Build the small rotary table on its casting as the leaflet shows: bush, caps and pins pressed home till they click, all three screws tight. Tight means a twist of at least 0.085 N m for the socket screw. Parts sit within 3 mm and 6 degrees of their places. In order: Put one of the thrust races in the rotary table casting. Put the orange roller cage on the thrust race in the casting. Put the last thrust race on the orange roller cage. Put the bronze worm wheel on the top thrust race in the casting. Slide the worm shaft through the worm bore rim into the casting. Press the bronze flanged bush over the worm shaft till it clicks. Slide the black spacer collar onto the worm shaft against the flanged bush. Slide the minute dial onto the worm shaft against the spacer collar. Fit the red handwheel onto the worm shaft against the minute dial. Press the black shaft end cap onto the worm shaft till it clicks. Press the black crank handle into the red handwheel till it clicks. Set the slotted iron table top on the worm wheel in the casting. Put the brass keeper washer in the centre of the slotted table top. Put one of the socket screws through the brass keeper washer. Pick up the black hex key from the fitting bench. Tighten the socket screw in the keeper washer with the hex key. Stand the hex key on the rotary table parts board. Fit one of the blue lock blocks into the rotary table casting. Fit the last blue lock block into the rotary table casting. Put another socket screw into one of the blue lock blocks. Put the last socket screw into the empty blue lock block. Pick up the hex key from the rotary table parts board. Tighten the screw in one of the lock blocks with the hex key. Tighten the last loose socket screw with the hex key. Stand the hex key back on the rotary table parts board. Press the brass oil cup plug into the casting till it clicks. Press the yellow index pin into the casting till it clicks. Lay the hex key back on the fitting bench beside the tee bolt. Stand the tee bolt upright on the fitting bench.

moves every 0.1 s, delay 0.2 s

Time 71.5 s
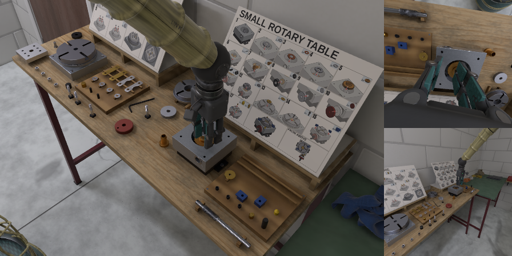C546 R510664406501600503440499580035e439521356

R503500480502482499500
R504501480501482499500
R503501482501482500500e505510466
R502499483501481500500
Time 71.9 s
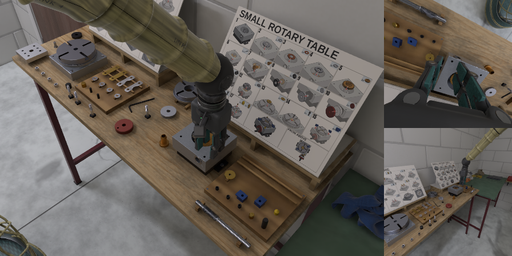C546 R511664398501600506420498560035e441523342

R502500482501482499500
R502500482501482499500
R502500481501482499500
R502500481501482499500
